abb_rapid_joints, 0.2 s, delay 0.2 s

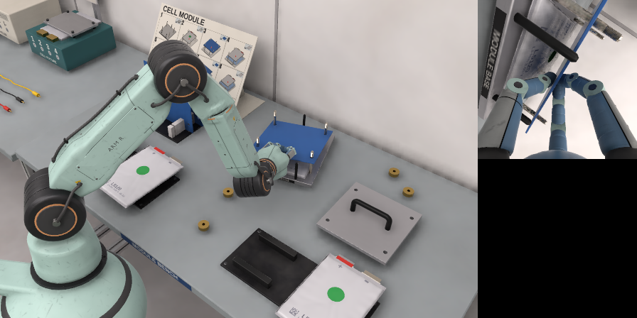R joints 61 42 116 -53 -63 20, 400 -443 73, 90 -23 -36, 35 -9 93, 0, tips 0 -9 147, 4 5 146, -5 5 146. Torso joints 255. Base. Camera -670 -507 991, 74 13 -66, 16 -99 -2
MoveAbsJ [60.9,41.7,116.4,-53.4,-63.3,20.4], vmax, fine, tool0;
g_MoveTo 0.0;
Set_thumb [0.0,-9.4,146.7];
Set_index [4.4,4.6,145.9];
Set_middle [-5.2,5.3,145.5];
Set_torso [255.0];
Set_base [0.0,0.0,0.0];

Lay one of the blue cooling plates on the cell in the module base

MoveAbsJ [60.6,43.8,115.7,-52.7,-63.6,19.2], vmax, fine, tool0;
g_MoveTo 27.3;
Set_thumb [0.0,14.6,130.9];
Set_index [-22.6,-13.1,121.5];
Set_middle [21.3,-12.9,121.6];
Set_base [0.1,-0.1,0.0];
